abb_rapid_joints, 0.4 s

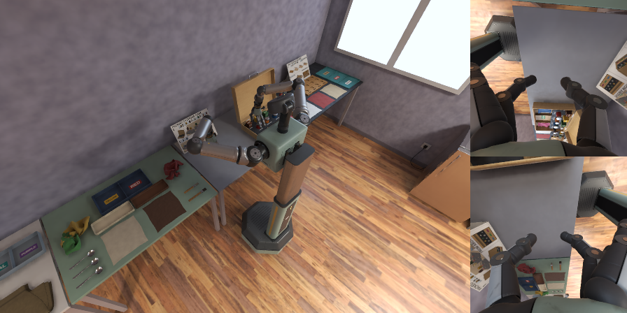R joints 115 49 -113 111 -73 17 -28, 502 -228 354, 0 14 -99, -100 0 0, 39, tips 0 -29 145, 23 103 129, 0 28 147, -23 100 132. L joints 115 50 -113 112 -73 17 -29, 498 235 352, 0 -14 -99, 100 0 0, 40, tips 0 30 145, 23 -103 129, 0 -28 147, -23 -102 129. Torso joints 893. Base. Camera -508 876 1618, 49 -42 -76, -66 -75 -1
T_ROB_R: MoveAbsJ [114.8,48.8,-113.4,111.4,-72.8,16.8,-27.6], vmax, fine, tool0;
T_ROB_R: g_MoveTo 39.2;
T_ROB_R: Set_thumb [0.0,-29.4,145.1];
T_ROB_R: Set_index [23.0,102.7,128.9];
T_ROB_R: Set_middle [0.0,27.6,146.9];
T_ROB_R: Set_ring [-23.0,99.6,131.9];
T_ROB_L: MoveAbsJ [114.7,50.4,-113.5,111.8,-73.3,16.7,-28.8], vmax, fine, tool0;
T_ROB_L: g_MoveTo 40.0;
T_ROB_L: Set_thumb [0.0,29.6,145.1];
T_ROB_L: Set_index [23.0,-102.7,129.1];
T_ROB_L: Set_middle [0.0,-28.1,146.6];
T_ROB_L: Set_ring [-23.0,-102.3,129.1];
Set_torso [892.9];
Set_base [0.0,0.0,0.0];

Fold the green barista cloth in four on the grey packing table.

T_ROB_R: MoveAbsJ [114.8,48.9,-113.4,111.4,-72.8,16.7,-27.6], vmax, fine, tool0;
T_ROB_R: g_MoveTo 39.0;
T_ROB_R: Set_thumb [0.0,-29.5,145.0];
T_ROB_R: Set_middle [0.0,27.0,146.8];
T_ROB_R: Set_ring [-23.0,102.4,129.1];
T_ROB_L: MoveAbsJ [114.7,50.4,-113.5,111.8,-73.3,16.6,-28.7], vmax, fine, tool0;
T_ROB_L: g_MoveTo 40.2;
T_ROB_L: Set_thumb [0.0,29.2,145.0];
T_ROB_L: Set_index [23.0,-102.8,129.2];
T_ROB_L: Set_middle [0.0,-27.6,146.5];
T_ROB_L: Set_ring [-23.0,-102.6,128.8];
Set_base [-2.5,123.3,-0.1];
